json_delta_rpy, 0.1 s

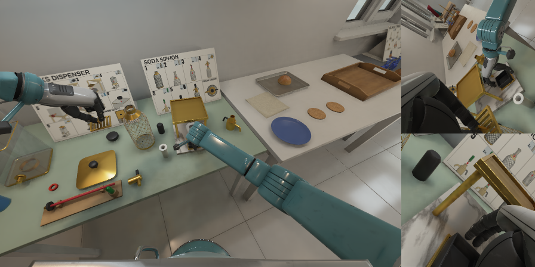R 578 35 802, 11 -4 -99, 97 22 10, 78, tips 15 0 124, 21 93 125, 4 93 125. L 458 300 1061, 25 6 -97, -48 88 -7, 0, tips 15 -37 124, 17 -51 125, 6 -45 63. Base. Head 0 50. Camera 141 0 1370, 64 0 -77, 0 -100 0

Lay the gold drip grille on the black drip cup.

{"right": {"position": {"x": -1.0, "y": -0.5, "z": 2.5}, "grip": 0.82}}
